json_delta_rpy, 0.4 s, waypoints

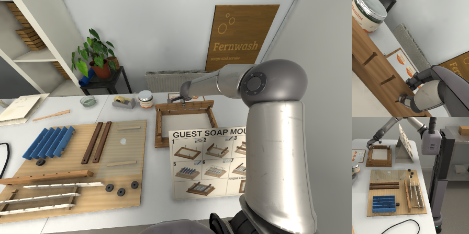R 621 -99 110, 4 -6 -100, 100 0 5, 9, tips 13 28 104, 19 49 106, 6 49 105, -9 36 47. Base. Head -6 49. Camera 130 -9 564, 66 -6 -75, -10 -100 0

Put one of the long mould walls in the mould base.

{"arm": {"position": {"x": 1.8, "y": 0.1, "z": -3.2}, "grip": 0.00, "thumb": {"thumb_x": 1.0, "thumb_y": 18.0, "thumb_z": -6.0}, "index": {"index_x": -1.7, "index_y": -11.8, "index_z": -4.7}, "middle": {"middle_x": -1.1, "middle_y": -8.1, "middle_z": -3.8}, "ring": {"ring_x": 0.0, "ring_y": -0.3, "ring_z": 0.7}}}
